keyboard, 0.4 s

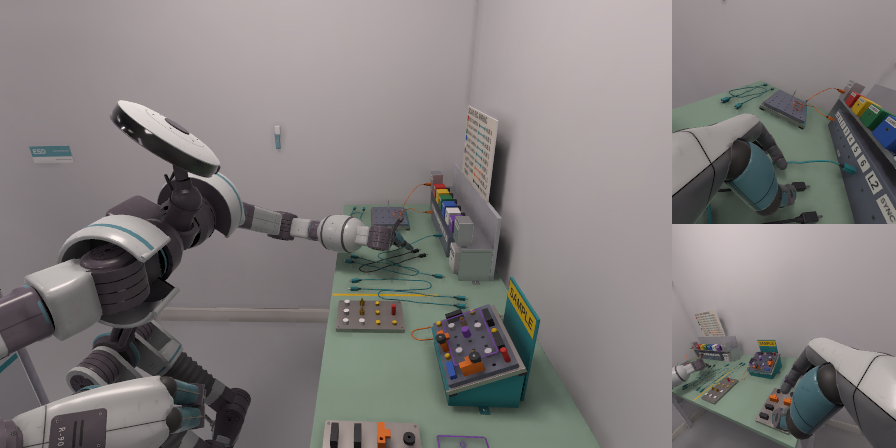R -209 379 346, 5 71 70, 99 -13 7, 13, tips 22 34 153, 23 81 155, 8 54 93. L 263 740 1467, 74 60 31, 41 -5 -91, 13, tips 22 -35 153, 23 -82 154, 9 -54 93. Base. Camera 786, -1 40 92, 100 4 0

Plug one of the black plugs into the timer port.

L> d25 f21 w11 x1
